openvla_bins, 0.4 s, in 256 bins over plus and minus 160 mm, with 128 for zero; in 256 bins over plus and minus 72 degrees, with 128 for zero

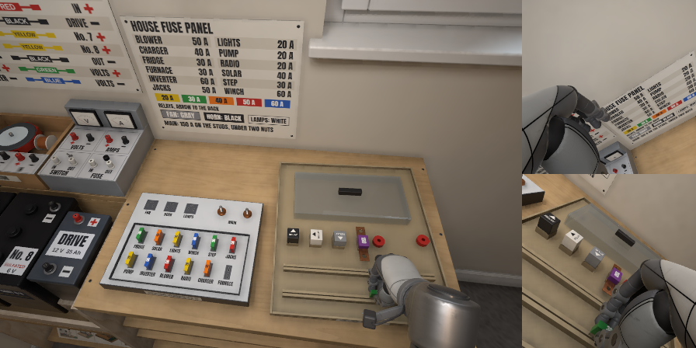R 240 242 638, 3 65 76, 8 -76 65, 3, tips 17 39 134, 25 58 135, 7 58 135, -11 46 61. L -242 -268 359, 3 65 76, -2 76 -65, 104, tips 9 10 133, 25 -112 135, 7 -113 135, -11 -113 131. Base. Camera 711, -3 -65 -76

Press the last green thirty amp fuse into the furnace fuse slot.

94 103 108 128 117 114 0 128 128 128 128 128 128 128 128 128 128 128 128 128 128 128 128 128 128 255 128 128 128 128 128 128 128 128 128 128 128 128 128 128 128
